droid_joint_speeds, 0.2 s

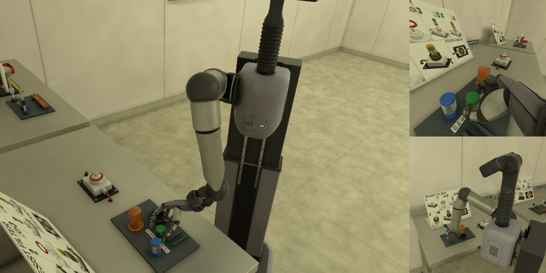R joints 115 -4 16 110 80 67 50, 473 -196 51, 67 -23 -71, -33 -94 0, 43, tips 13 14 104, 19 70 105, 5 70 105, -8 34 54. Torso joints 833. Base. Camera 1086 56 776, -83 -20 -52, -27 96 7

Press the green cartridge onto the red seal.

[0.00, 0.00, 0.00, 0.00, 0.00, 0.00, 0.00, 0.45, -0.001, -0.006, 0.001, 0.000, -0.014, -0.002, 0.000, -0.009, 0.001, 0.000, 0.001, 0.005, 0.000, 0.000, 0.000, 0.00]
